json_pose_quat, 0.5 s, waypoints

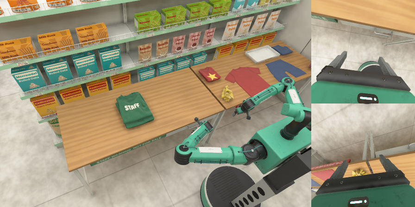R 458 -145 964, 23 -18 -96, 18 97 -14, 100. L 466 299 927, 35 0 -94, -1 -100 0, 100. Base. Camera -139 1034 2359, 56 -30 -77, -43 -90 4
{"right": {"position": [0.458, -0.145, 0.964], "rotation": [0.126, 0.081, 0.985, -0.081], "gripper": 0.100}, "left": {"position": [0.466, 0.299, 0.927], "rotation": [0.001, 0.984, -0.003, 0.180], "gripper": 0.100}, "base": [0.000, 0.000, 0.000]}

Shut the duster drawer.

{"right": {"rotation": [0.126, 0.082, 0.985, -0.080]}, "left": {"position": [0.466, 0.299, 0.929], "rotation": [0.001, 0.984, -0.002, 0.177]}}
